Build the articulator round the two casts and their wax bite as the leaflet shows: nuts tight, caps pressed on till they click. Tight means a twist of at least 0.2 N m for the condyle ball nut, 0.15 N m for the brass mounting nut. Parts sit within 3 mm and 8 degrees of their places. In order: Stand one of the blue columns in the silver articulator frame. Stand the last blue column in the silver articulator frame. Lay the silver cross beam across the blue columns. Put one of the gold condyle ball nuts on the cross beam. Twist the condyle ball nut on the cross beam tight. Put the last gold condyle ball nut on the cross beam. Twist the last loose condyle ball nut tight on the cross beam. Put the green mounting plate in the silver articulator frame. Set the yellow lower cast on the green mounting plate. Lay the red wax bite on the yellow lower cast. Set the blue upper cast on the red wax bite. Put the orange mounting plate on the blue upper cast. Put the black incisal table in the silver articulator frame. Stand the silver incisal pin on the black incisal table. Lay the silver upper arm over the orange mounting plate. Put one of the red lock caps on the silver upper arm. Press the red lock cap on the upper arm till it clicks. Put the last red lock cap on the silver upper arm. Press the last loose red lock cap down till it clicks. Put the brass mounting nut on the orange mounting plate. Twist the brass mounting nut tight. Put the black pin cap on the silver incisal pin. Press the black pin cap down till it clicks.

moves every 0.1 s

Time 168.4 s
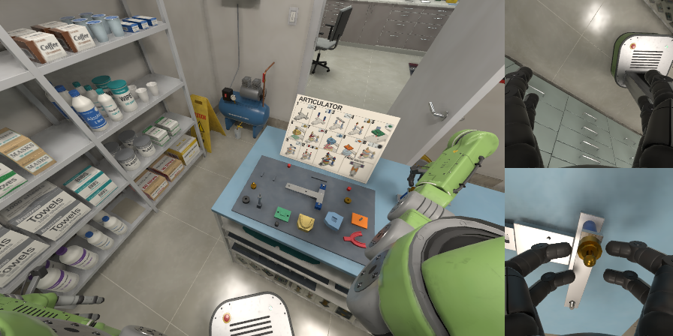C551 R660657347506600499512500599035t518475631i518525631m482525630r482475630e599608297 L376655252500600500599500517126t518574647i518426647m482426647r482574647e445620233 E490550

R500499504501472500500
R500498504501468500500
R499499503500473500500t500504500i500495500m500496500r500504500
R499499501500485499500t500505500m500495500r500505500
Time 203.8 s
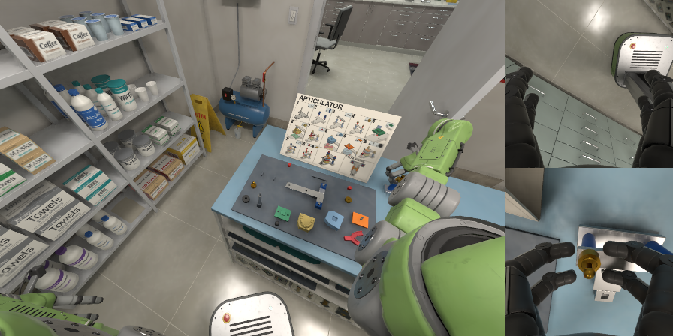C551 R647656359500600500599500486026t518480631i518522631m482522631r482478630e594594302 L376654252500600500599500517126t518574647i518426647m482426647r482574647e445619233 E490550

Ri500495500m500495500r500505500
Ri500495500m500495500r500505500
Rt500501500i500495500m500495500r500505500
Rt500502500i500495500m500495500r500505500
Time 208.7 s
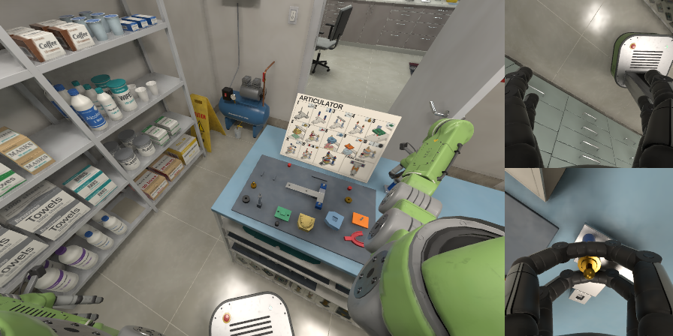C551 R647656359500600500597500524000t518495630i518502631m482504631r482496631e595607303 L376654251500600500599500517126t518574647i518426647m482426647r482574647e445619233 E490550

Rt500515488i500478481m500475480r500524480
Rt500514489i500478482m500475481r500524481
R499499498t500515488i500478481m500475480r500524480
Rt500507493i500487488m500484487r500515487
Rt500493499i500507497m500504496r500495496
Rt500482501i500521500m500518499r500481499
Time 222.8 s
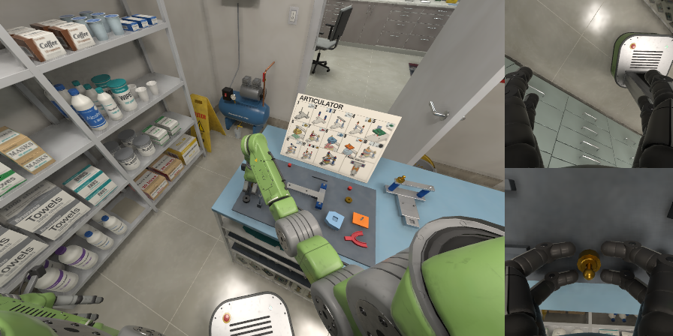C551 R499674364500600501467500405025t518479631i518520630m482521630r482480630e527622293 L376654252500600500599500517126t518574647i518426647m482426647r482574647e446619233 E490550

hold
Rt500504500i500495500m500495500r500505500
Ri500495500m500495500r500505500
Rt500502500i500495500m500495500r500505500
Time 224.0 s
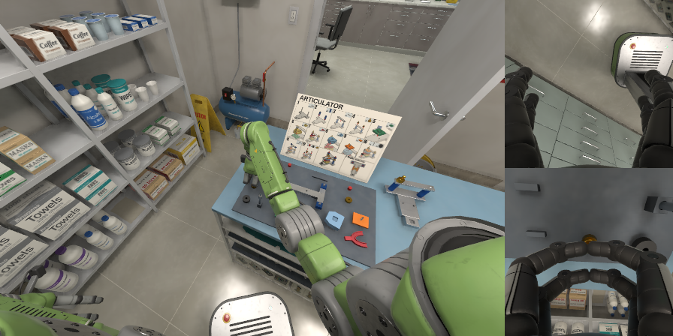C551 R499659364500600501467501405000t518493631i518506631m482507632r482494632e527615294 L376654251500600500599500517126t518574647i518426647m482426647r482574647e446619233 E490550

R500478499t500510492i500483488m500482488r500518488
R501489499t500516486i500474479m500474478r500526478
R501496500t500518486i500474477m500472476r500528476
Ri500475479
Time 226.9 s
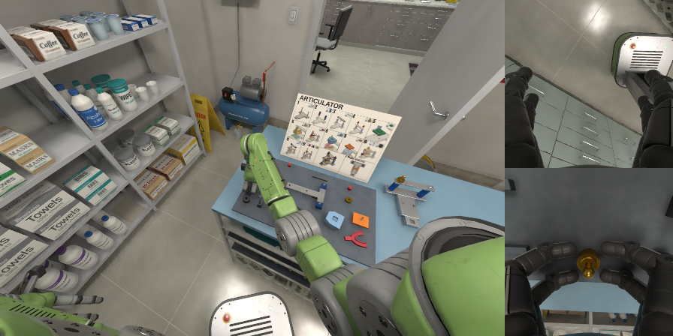C551 R499674364500600500467500406021t519482630i518519630m482519631r482481631e527622293 L376654252500600500599500517126t518574647i518426647m482426647r482574647e446619233 E490550

R501500499i500495500m500495500r500505500
Rt500502500i500495500m500495500r500505500
Rt500502500i500495500m500495500r500505500
R501499499t500503500i500495500m500495500r500505500
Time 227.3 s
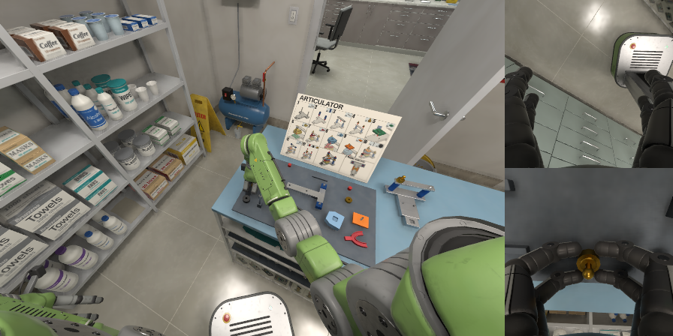C551 R499674364500600500467500406011t519486630i518513630m482513631r482487631e527622293 L376654252500600500599500517126t518574647i518426647m482426647r482574647e446619233 E490550

Rt500503500i500495500m500495500r500505500
Rt500504500i500495500m500495500r500505500
Rt500504500i500495500m500495500r500505500
Rt500504500i500495500m500495500r500505500
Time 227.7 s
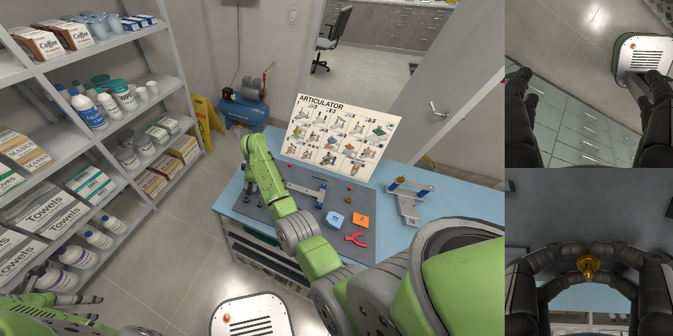C551 R499674364500600500467500406002t519490631i518508631m482508631r482492631e527622293 L376654252500600500599500517126t518574647i518426647m482426647r482574647e446619233 E490550

Rt500504500
Rt500504500
Rt500502498i500495497m500495497r500506497
Rt500507494i500487491m500486491r500514491
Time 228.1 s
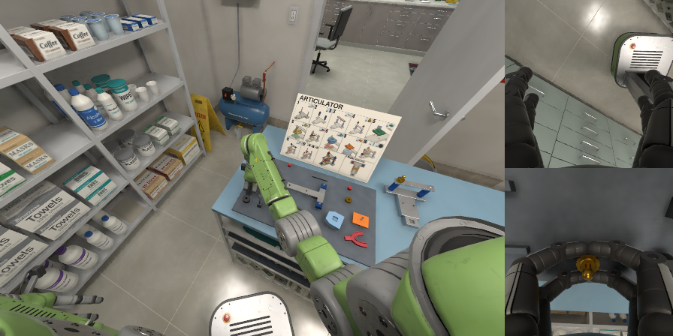C551 R499674364500600500467500406000t519493631i518506631m482506632r482494632e527622293 L376654252500600500599500517126t518574647i518426647m482426647r482574647e446619233 E490550

Rt500512491i500480485m500480485r500521485
Rt500513491i500480485m500479484r500521484
R501495499i500482487m500481486
R501490499i500481486m500480485
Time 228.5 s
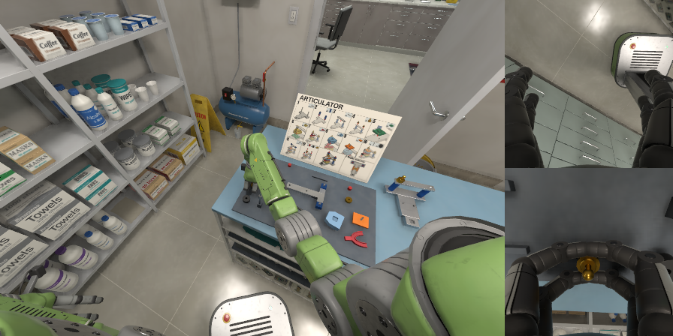C551 R499673364500600500467500406000t519495629i518503630m482504630r482496630e527622293 L376654251500600500599500517126t518574647i518426647m482426647r482574647e446619233 E490550

R501482499t500512491r500520484
R500474499
R500467499t500513491i500481485m500480484
R501465499t500514490i500480483m500479482r500522482
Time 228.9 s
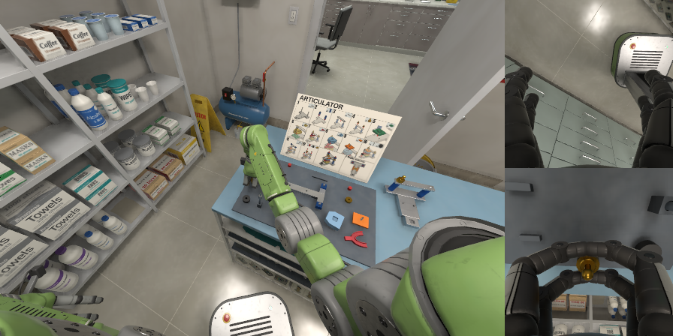C551 R499663364500600501467500406000t519494630i518502630m482504631r482496631e527618294 L376654251500600500599500517126t518574647i518426647m482426647r482574647e446619233 E490550

R501470499m500478482
R501479499t499517486i500474477m500473476r500527476
R501489500t499512491i500483486m500481485r500519485
R500495500t500511492i500484488m500483487r500517487
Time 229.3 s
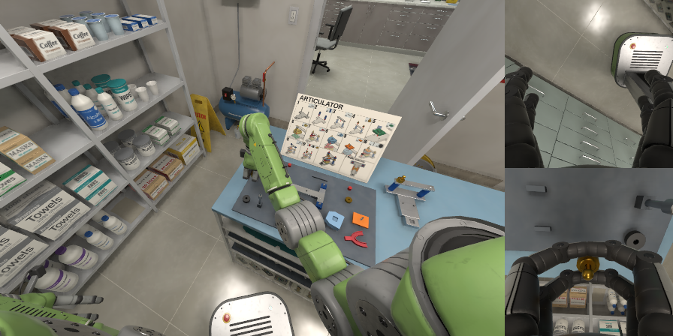C551 R499654364500600500467500406000t518495630i518502630m482503631r482496631e527612295 L376654252500600500599500517126t518574647i518426647m482426647r482574647e446619233 E490550

Rt500508494i500488491m500487490r500513490
R501499499
Rt500509494r500514490
B497495500
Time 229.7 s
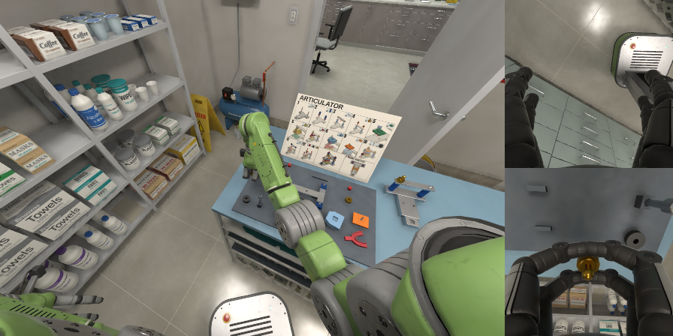C551 R499653364500600500467500406000t518495630i518502631m482503631r482496631e527612295 L376654251500600500599500517126t518574647i518426647m482426647r482574647e446619233 E490550

B491487500
Rt500508495i500490492m500488491r500512491 B485478501
Rt500507495m500489492r500511492 B480470501
Ri500491493 B474462500
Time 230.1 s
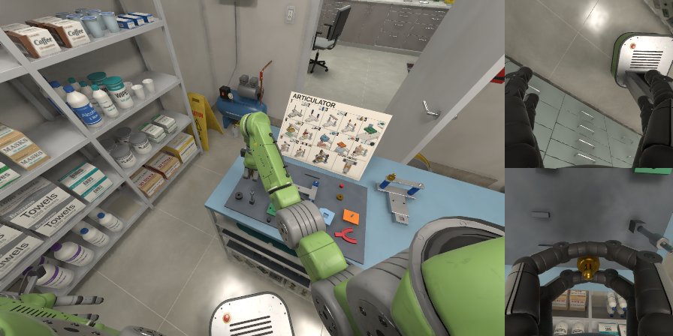C551 R500653364500600500467500406000t518495631i518503631m482503631r482496631e526612295 L378654251500600500599500517126t518574647i518426647m482426647r482574647e446619233 E490550

Rm500490492r500510492 B469456500
B466451501
Rr500511492 B464447501
Ri500490493m500489492 B463445501
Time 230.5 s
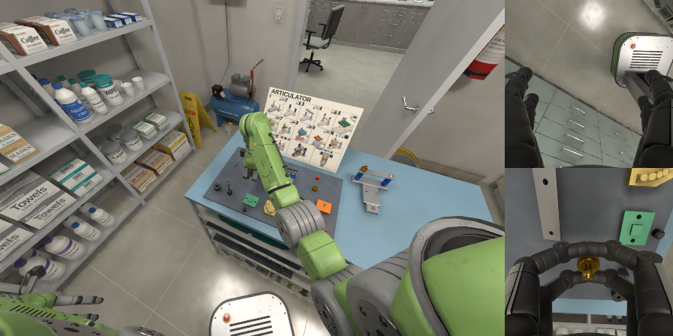C551 R499653364500600500467500406000t518495631i518503631m482503631r482496631e524612296 L377654251500600500598500517126t518574647i518426647m482426647r482574647e443619235 E490550

Rt500507495i500489492 B462445501
Ri500490492 B463445501
B465448501
B467452501
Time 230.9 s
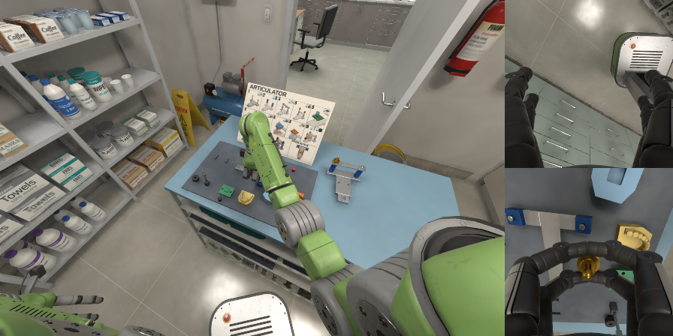C551 R499653364500600500467500406000t518495631i518503631m482503631r482496631e523612297 L376654252500600500598500517126t518574647i518426647m482426647r482574647e442619235 E490550

B470457500
B475464500
B481471500
R497500500 B487480501
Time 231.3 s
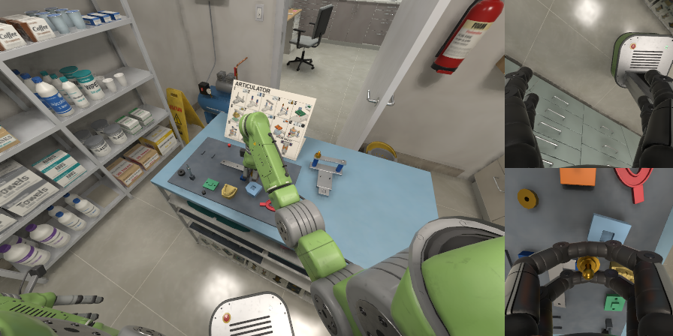C551 R498653365499600500467500406000t518495631i518503631m482503631r482496631e524612297 L376653252500600500598500517126t518574647i518426647m482426647r482574647e443619235 E490550

B492489501
hold
hold
hold
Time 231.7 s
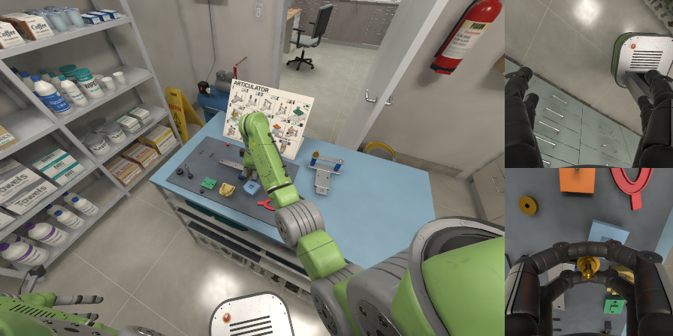C551 R499654364500600500467500406000t518495631i518503631m482503631r482496631e527612295 L376654252500600500598500517126t518574647i518426647m482426647r482574647e446619233 E490550

hold
hold
hold
hold
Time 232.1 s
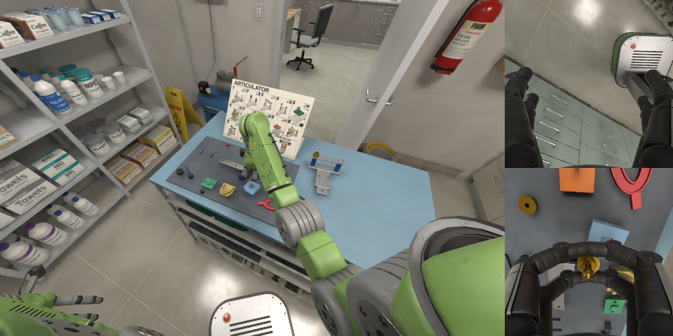C551 R499653364500600500467500406000t518495631i518503631m482503631r482496631e526612295 L376654251500600500599500517126t518574647i518426647m482426647r482574647e446619233 E490550

hold
hold
R510498502500493500500
R523497504500486500500
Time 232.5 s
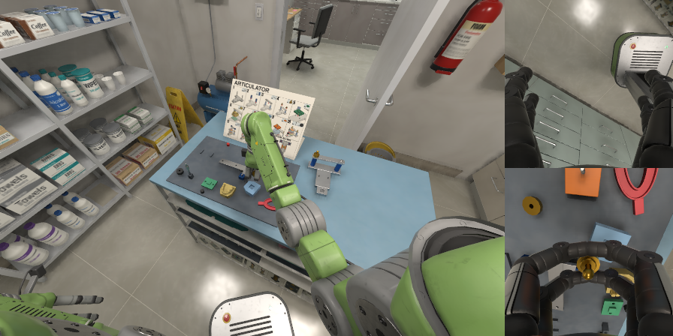C551 R502653365500600500473500404000t518495631i518503631m482503631r482496631e528612295 L377654251500600500599500517126t518574647i518426647m482426647r482574647e446619233 E490550

R538496506500478500500
R549496509500471500500
R553495511500468500500
R554496511500467500500
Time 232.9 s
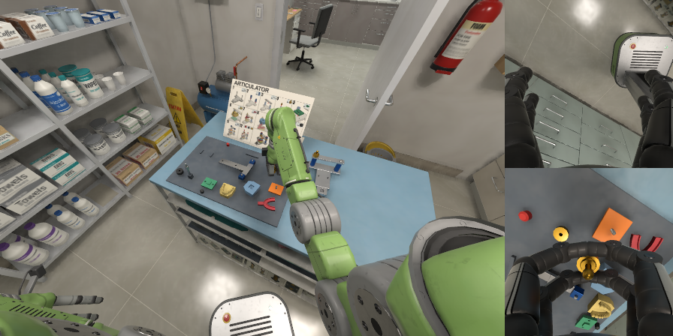C551 R522652369500600500516500401000t518495631i518503631m482503631r482496631e535608295 L376654252500600500598500517126t518574647i518426647m482426647r482574647e446619233 E490550

R553495511500467500500
R553495510501467500500
R553495510501466499500
R553495511501466499500
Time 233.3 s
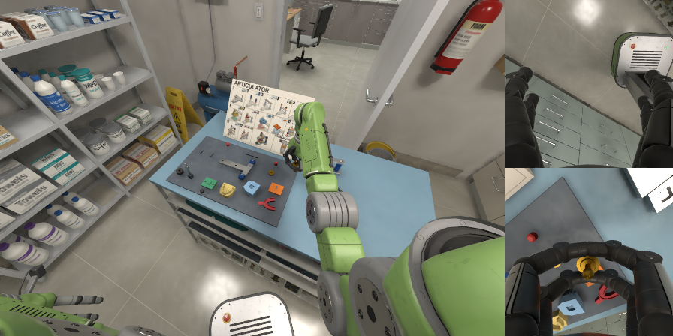C551 R545650374500600500562500421000t518495631i518503631m482503631r482496631e544603298 L376654251500600500599500517126t518574647i518426647m482426647r482574647e446619233 E490550

R553495511500467499500
R553495511500467500500
R553494511501467500500e523489514
R553494510501467499500e523494515
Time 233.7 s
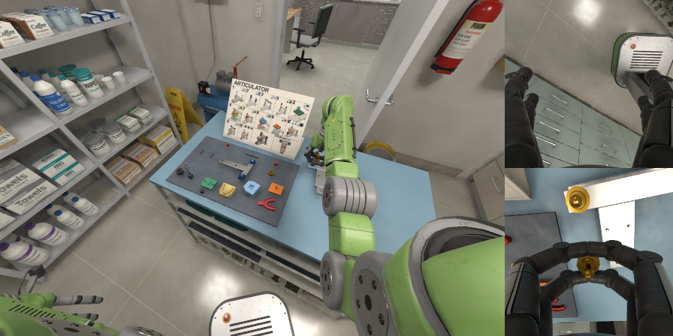C551 R568648379499600500592501460000t518495631i518503631m482503631r482496631e553596304 L376653251500600500599500517126t518574647i518426647m482426647r482574647e446619233 E490550

R553495510501467499500
R552495510501467500500
R550497510501468500500
R546501509501470499500
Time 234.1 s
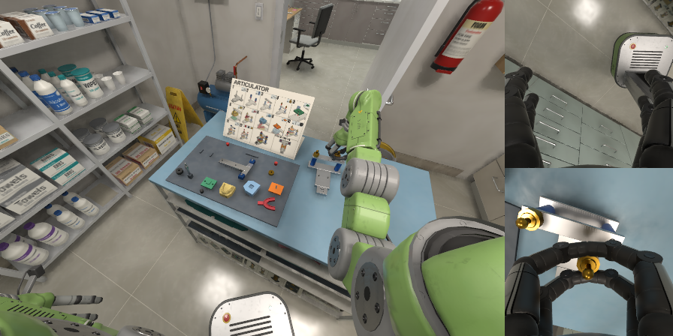C551 R590647384499600499600501507000t518495631i518503631m482503631r482496631e564590311 L376653251500600500599500517126t518574647i518426647m482426647r482574647e445618233 E490550

R530508506501480499500
R513513502501491499500
R503509500501497499500
hold
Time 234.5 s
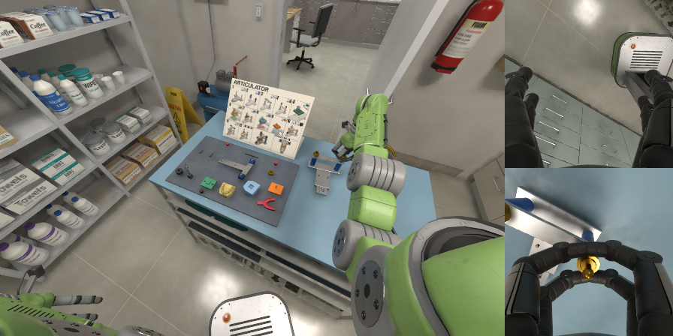C551 R597651385500600500598500521000t518495631i518503631m482503631r482496631e569589313 L376653251500600500599500517126t518574647i518426647m482426647r482574647e445618233 E490550

hold
hold
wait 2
R499499499
R498499499
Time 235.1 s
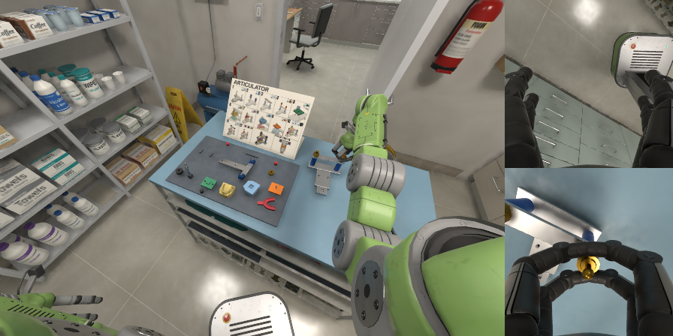C551 R596651385500600500598500521000t518495631i518503631m482503631r482496631e568589313 L376653251500600500599500517126t518574647i518426647m482426647r482574647e445618233 E490550

hold
hold
hold
R500501498
R500502497
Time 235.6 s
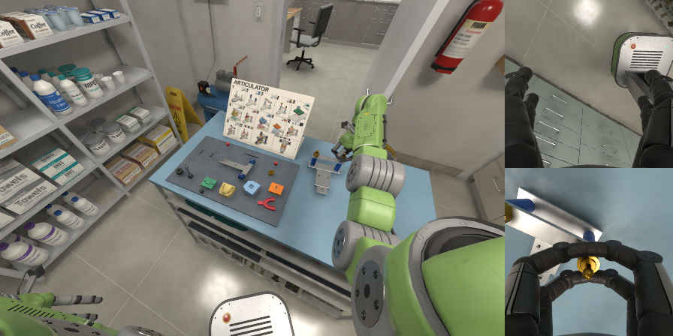C551 R596651385500600500598500521000t518495631i518503631m482503631r482496631e568589313 L376653251500600500599500517126t518574647i518426647m482426647r482574647e445618233 E490550

R500501497e501506499
hold
hold
hold
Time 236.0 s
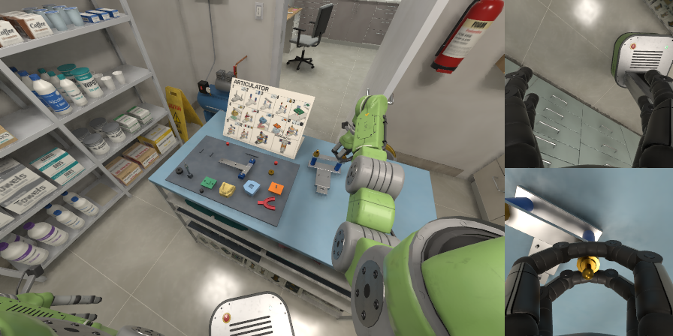C551 R596651385500600500598500521000t518495631i518503631m482503631r482496631e568590313 L376652251500600500599500517126t518574647i518426647m482426647r482574647e445618233 E490550

R500502499
R500504499e501507501 Le500499500
R499505499
R499505499r500512491
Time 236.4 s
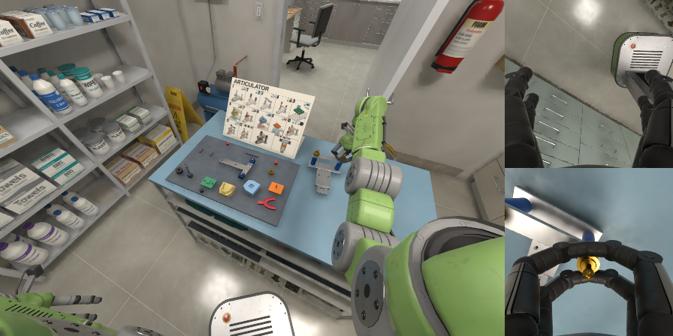C551 R596652385500600500598500521000t518495631i518503631m482503631r482496631e568592313 L376652251500600500599500517126t518574647i518426647m482426647r482574647e446617233 E490550

R500503498
hold
Rt500508494i500488491m500487490r500513490
hold
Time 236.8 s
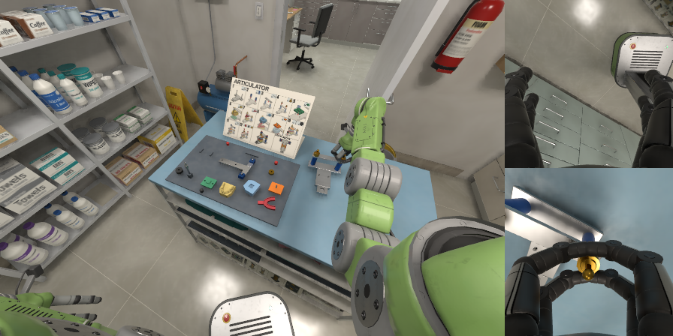C551 R596653385500600500598500521000t518495630i518503631m482503631r482496631e569592313 L376652251500600500599500517126t518574647i518426647m482426647r482574647e446617233 E490550

R500501498500502501500
R500501498500513501500
R500501498500526500500
R500501498500541500500t500518485i500473476m500473475r500528475
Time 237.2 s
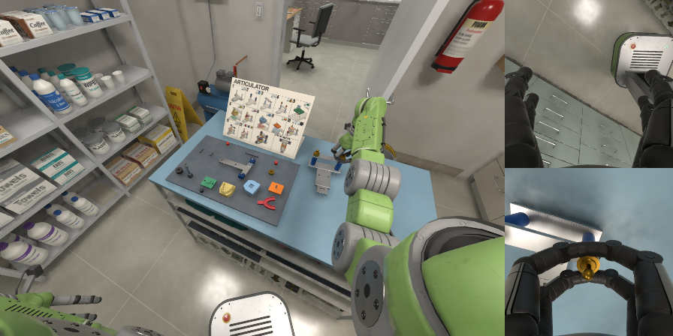C551 R596653385500600500600500494000t518495630i518503631m482503631r482496631e569593313 L376652251500600500599500517126t518574647i518426647m482426647r482574647e446617233 E490550

R499501498500551500500t500509494i500487491m500486490r500514490
R499501498500556500500m500487490
R500501498500557500500t500518485i500473476m500472475r500527475
R500501498500557500500
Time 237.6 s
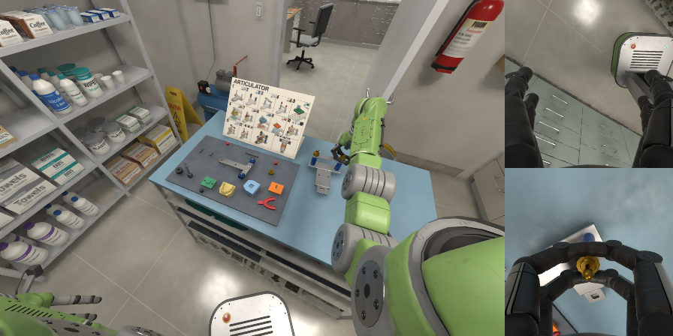C551 R596653385500600501564501423000t518495631i518503631m482504631r482496631e569598313 L376652251500600500599500517126t518574647i518426647m482426647r482574647e446617233 E490550

R500501498500557500500
R500501498499557500500t500505497i500493495m500492494r500508494
R500501499499558501500t500518485i500473476m500473475r500528475
R500501499500558500500
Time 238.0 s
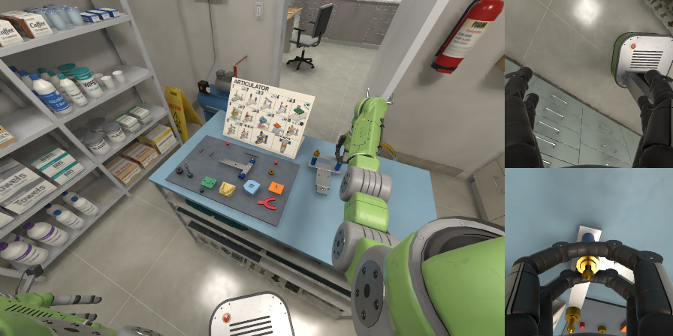C551 R596653385499600500484500401000t518495631i518503631m482504631r482496632e569601314 L376652251500600500599500517126t518574647i518426647m482426647r482574647e446617233 E490550

R500501499500557500500t500508495i500489492m500488491r500512491
R500501498500557500500t500506496i500491494m500491493r500509493
R500500498500557500500t500507495i500490493m500489492r500511492
R501500499500557500500t500519485i500472476m500472475r500528475
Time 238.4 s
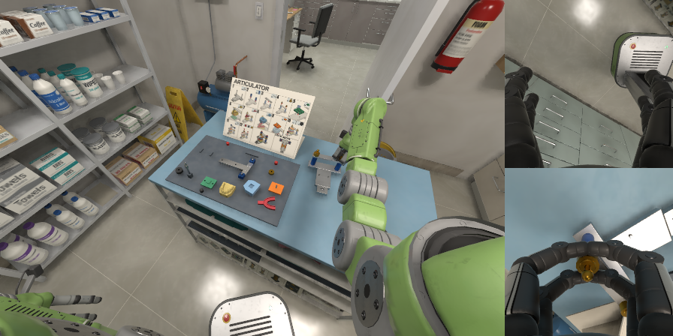C551 R596653385500600501415500447000t519494631i518504631m482504631r482496631e569605314 L376652251500600500599500517126t518574647i518426647m482426647r482574647e446617233 E490550

R501500499500557500500t500519484i500472475
R501500498500556501500t500513491i500482486m500482486r500517486
R500500498500556501500t500510493i500485490m500485489r500514489
R500500498499557500500i500484489m500484488r500515488
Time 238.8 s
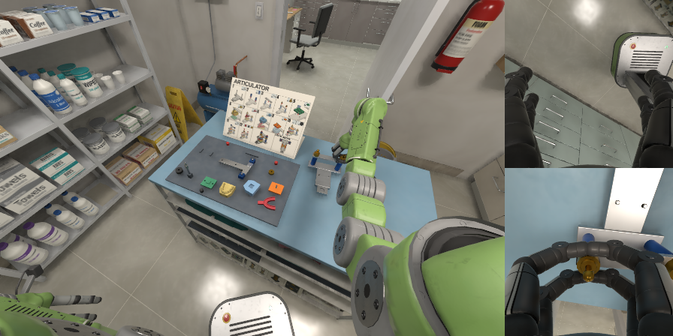C551 R596653385500600501404500528000t519494631i518504631m482505631r482496631e569608314 L376652251500600500599500517126t518574647i518426647m482426647r482574647e446617233 E490550

R500500498499557500500t500513490i500482486m500481485r500518485
R500500498500556500500t500514489i500480484m500479484r500521483
R500500498500556500500t500515489i500479483m500478483
R500499498500556500500t500515488i500478482m500477482r500522482
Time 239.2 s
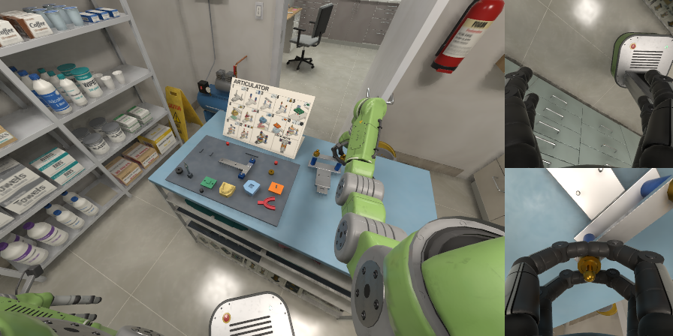C551 R596654385500600500457500590000t519495631i518504631m482505631r482496631e569610315 L376652251500600500599500517126t518574647i518426647m482426647r482574647e446617233 E490550

R500499498500556500500i500478483
R500499498501556500500
R500499499501557500500i500478482r500523481
R500499499500557500500
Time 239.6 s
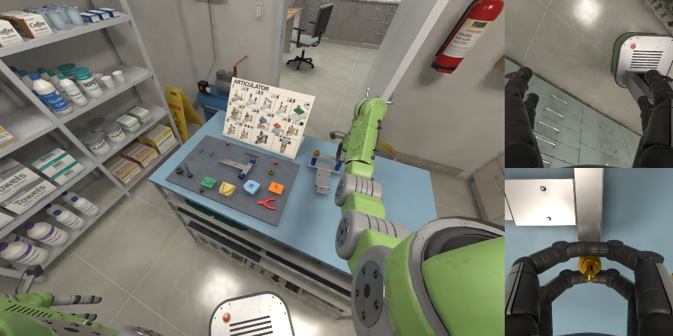C551 R596654385500600500539500592000t519495631i518504631m482505631r482495631e569611315 L376652251500600500599500517126t518574647i518426647m482426647r482574647e446617233 E490550

R500499499500554500500t499516488
R500499499500545500500i500477482m500476481
R500499499500534500500i500478482m500477482
R501499499500520500500t500510492i500485488m500484487r500516487
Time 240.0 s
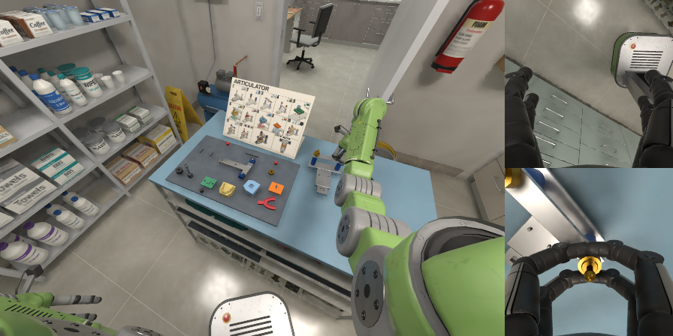C551 R596654385500600500585500553000t518495631i518504631m482505631r482495631e570612316 L376652251500600500599500517126t518574647i518426647m482426647r482574647e446617233 E490550

R501499498501505500500t500498498i500500496m500499496r500501496
R501498498501488500500t500490499i500510499m500510499r500490499
R500497499500474500500t500490500i500512500m500511500r500489500
R500498499500459500500i500511502
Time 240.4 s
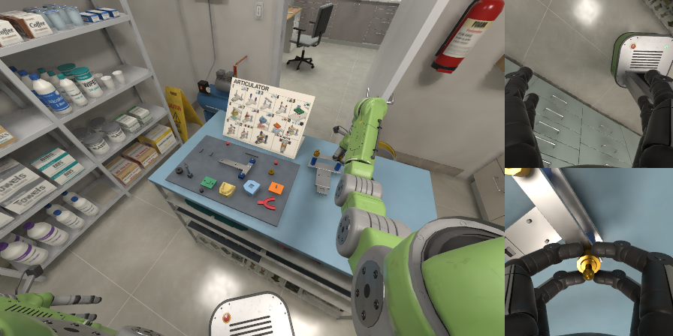C551 R596653385500600500570500572011t518486630i518513629m482513630r482487630e569612316 L376652251500600500599500517126t518574647i518426647m482426647r482574647e446617233 E490550

R499499498500449500500i500507502m500505501
R499499498500445500500i500502501
R499498499500444500500
R499499499500443500500
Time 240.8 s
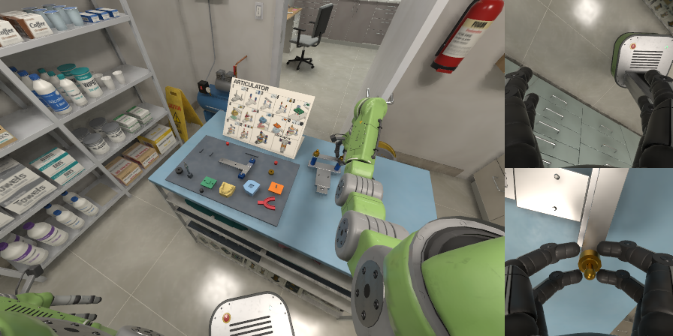C551 R596653385500600500494500600017t518484630i518516631m482516630r482484631e569611315 L376652251500600500599500517126t518574647i518426647m482426647r482574647e446617233 E490550

R500499499500444500500
R500499499500444500500
R499499498500444500500
R499499498500444500500
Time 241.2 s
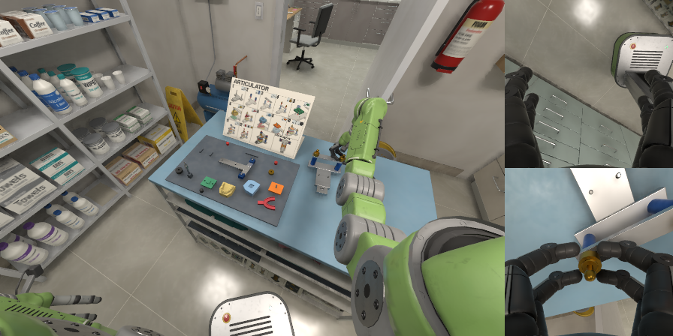C551 R596653385500600500422500562016t518484630i518516631m482516630r482484631e569609315 L376652251500600500599500517126t518574647i518426647m482426647r482574647e445617233 E490550

R500499499500444500500
R500499499500444500500
R499499499501444500500
R499499499501444500500
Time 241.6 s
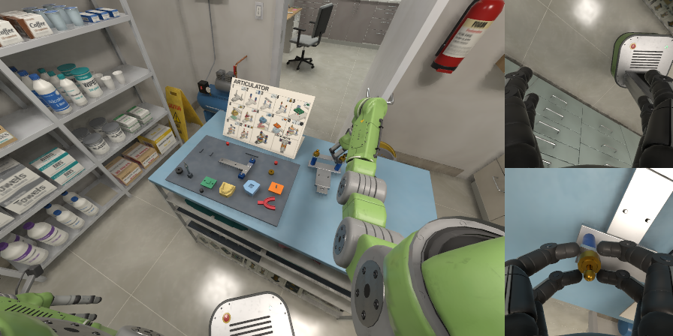C551 R596653385500600500401500483016t518484630i518516631m482516630r482484631e569607315 L376652251500600500599500517126t518574647i518426647m482426647r482574647e445617233 E490550

R500499498500444500500
R500499498500444500500
R500499499501444499500
R499499499501444500500
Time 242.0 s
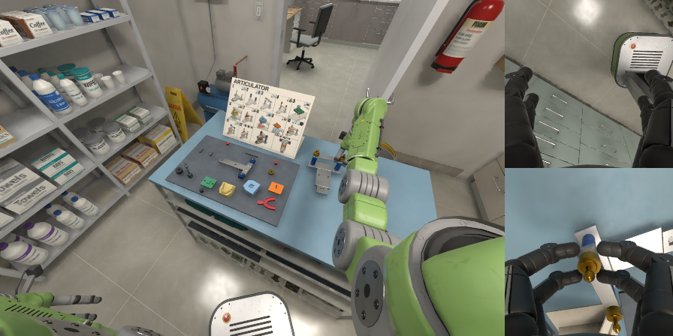C551 R596653385500600501447500415016t518484630i518516631m482516630r482484631e569605314 L376652251500600500599500517126t518574647i518426647m482426647r482574647e445617233 E490550

R499499499500443500500
R499498499500443500500
R499498499501444500500
R500499498501444499500
